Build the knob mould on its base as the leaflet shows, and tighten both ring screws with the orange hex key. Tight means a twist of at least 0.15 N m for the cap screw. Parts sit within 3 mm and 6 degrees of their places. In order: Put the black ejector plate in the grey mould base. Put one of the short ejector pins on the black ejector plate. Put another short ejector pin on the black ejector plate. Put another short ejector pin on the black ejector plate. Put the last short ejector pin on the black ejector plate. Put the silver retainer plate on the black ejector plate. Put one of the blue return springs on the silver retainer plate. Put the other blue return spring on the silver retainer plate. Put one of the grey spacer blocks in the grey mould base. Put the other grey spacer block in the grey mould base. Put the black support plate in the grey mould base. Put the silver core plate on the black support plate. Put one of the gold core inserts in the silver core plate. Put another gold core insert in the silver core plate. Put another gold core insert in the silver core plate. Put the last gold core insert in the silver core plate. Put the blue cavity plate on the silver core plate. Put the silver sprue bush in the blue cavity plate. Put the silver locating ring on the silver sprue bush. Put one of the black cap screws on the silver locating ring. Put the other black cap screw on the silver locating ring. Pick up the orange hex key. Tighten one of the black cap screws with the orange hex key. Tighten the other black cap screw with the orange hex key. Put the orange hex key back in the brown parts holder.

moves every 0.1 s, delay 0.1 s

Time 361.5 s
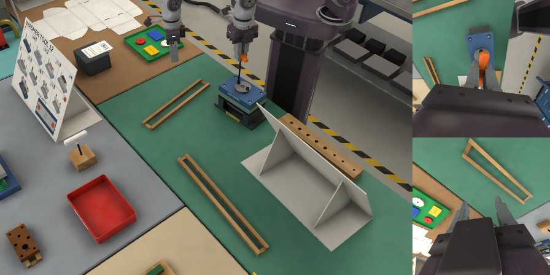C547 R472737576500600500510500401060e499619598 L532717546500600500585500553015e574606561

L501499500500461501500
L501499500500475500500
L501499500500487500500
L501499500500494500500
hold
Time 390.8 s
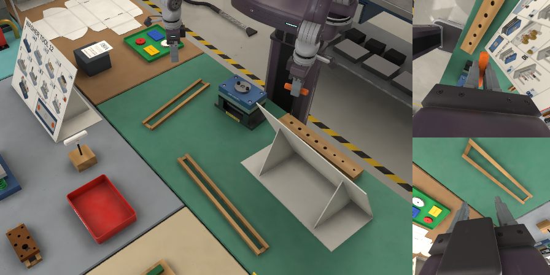C547 R472737576500600500510500401060e499619599 L581726505499600501462501407015e598608534

L541512463499472499500
L542514464499473499500
L542515466499473499500
L541514465499472499500
L539514464499472499500
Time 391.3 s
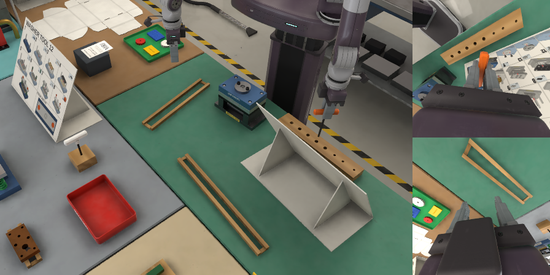C547 R472737576500600500510500401060e499619599 L601732487499600501507501400015e608615523

L539516465499473499500
L539516466499473499500
L536514471499477499500
L530511476499482499500
L519510486499488499500
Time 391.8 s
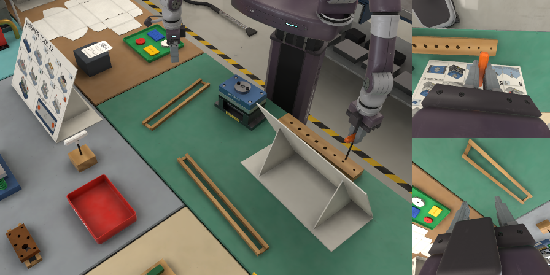C547 R472737576500600500510500401060e499619599 L622741469499600501553501415015e620628512

L509509494
L503506498499498500500
L501503500
hold
hold
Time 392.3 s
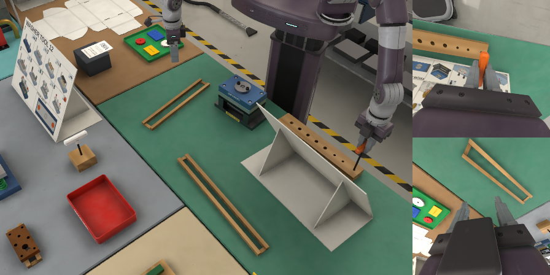C547 R472737576500600500510500401060e499619599 L628745465499600500563500422015e623633509

hold
hold
hold
hold
hold
L499499502
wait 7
L500500500
L500501499
